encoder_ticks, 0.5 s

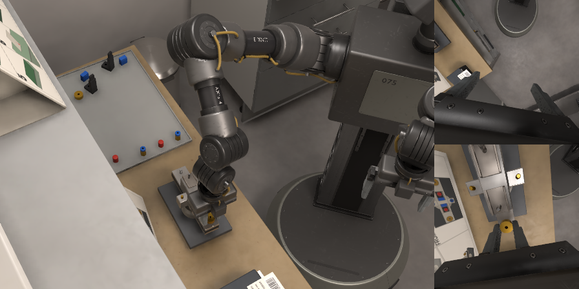R joints -46 138 27 110 -52 20 104, 483 -407 104, 0 0 -100, -68 73 0, 25. L joints 150 -7 -124 89 -46 60 -168, 457 -20 342, 0 0 -100, 0 100 0, 110. Torso joints 705. Base. Camera 1225 -267 1502, -56 -11 -82, -25 97 5
1526,3614,2351,3304,1461,2270,3231,25,3753,1968,635,3056,1529,2732,134,110,705,0,0,2048

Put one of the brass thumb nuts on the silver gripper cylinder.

1515,3615,2351,3306,1467,2258,3235,13,3753,1969,635,3057,1529,2731,134,110,705,0,0,2048
